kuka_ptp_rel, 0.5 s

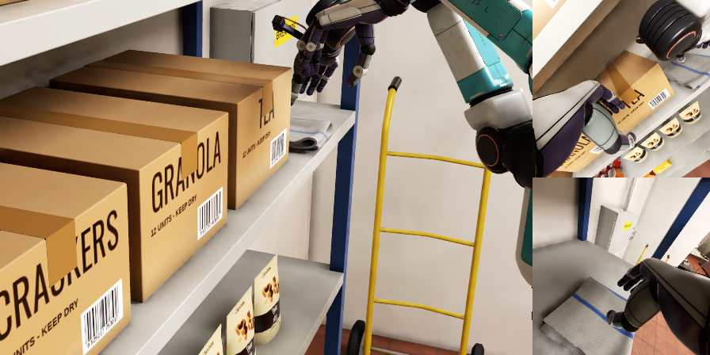R joints -8 147 18 107 107 -109 155, 380 -411 1415, 20 -31 -93, -60 -79 14, 49, tips 14 16 122, 21 79 123, 4 80 123, -13 80 119, -28 82 106. L joints 128 14 -78 75 106 -74 21, 475 -119 1526, 10 -11 -99, -64 76 -15, 49, tips 15 -16 122, 21 -79 123, 4 -80 123, -12 -80 119, -28 -81 106. Torso joints 538. Camera 1100 908 1804, -42 -84 -35, -90 44 3

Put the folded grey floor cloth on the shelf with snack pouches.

R: PTP_REL {A1 5.99, A2 -4.78, A3 0.78, A4 7.73, A5 -7.04, A6 4.66, A7 -9.69}
L: GRIP(48.6)
